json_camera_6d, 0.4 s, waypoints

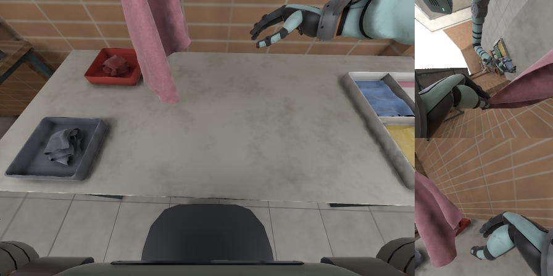R 118 -232 321, -86 34 39, -14 -88 46, 30, tips 13 18 105, 18 61 105, 4 61 105. L -118 -338 153, 48 -47 74, -86 -41 30, 0, tips 9 -38 105, 18 -40 105, 1 -41 106. Base. Head 0 49. Camera 451, 0 -46 -89
{"right": {"position": [0.118, -0.232, 0.321], "rotation": [-0.495, -0.337, -0.801, -0.142, -0.878, 0.458], "gripper": 0.030, "thumb": [0.013, 0.018, 0.105], "index": [0.018, 0.061, 0.105], "middle": [0.004, 0.061, 0.105]}, "left": {"position": [-0.118, -0.338, 0.153], "rotation": [-0.169, 0.782, 0.600, -0.861, -0.413, 0.295], "gripper": 0.000, "thumb": [0.009, -0.038, 0.105], "index": [0.018, -0.040, 0.105], "middle": [0.001, -0.041, 0.106]}, "base": [0.000, 0.000, 0.000], "head": [0.000, 0.849]}

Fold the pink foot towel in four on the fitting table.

{"right": {"position": [0.118, -0.232, 0.322], "rotation": [-0.506, -0.330, -0.797, -0.151, -0.876, 0.459], "gripper": 0.030, "thumb": [0.013, 0.018, 0.105], "index": [0.018, 0.062, 0.105], "middle": [0.004, 0.060, 0.105]}, "left": {"position": [-0.113, -0.336, 0.152], "rotation": [-0.225, 0.717, 0.660, -0.765, -0.550, 0.336], "gripper": 0.000, "thumb": [0.015, -0.060, 0.096], "index": [0.016, -0.026, 0.099], "middle": [0.004, -0.033, 0.102]}, "base": [0.000, 0.000, 0.000], "head": [-0.007, 0.850]}
